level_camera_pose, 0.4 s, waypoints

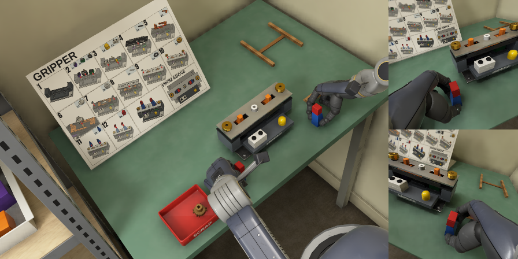R 187 919 694, -33 91 -26, -61 0 79, 16, tips 15 31 124, 23 63 125, 6 62 125, -10 40 64, -21 39 58. L -35 920 529, 34 91 25, 60 0 -80, 16, tips 15 -31 124, 23 -63 126, 6 -63 125, -10 -40 64, -21 -40 58. Base. Camera 940, -13 79 60, 99 16 0
R547730423467591474439500579016t500500500i500500500m500500500r500500500l500500500 L491730382534591525560500420016t500500500i500500500m500500500r500500500l500500500 B500500500

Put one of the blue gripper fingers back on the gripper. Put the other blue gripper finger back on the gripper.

R547729423467591474439500579001t503527490i498487495m499486493r500500496l501500497 L491729382534591525560500420001t503473489i498515494m499514494r500500495l501500497
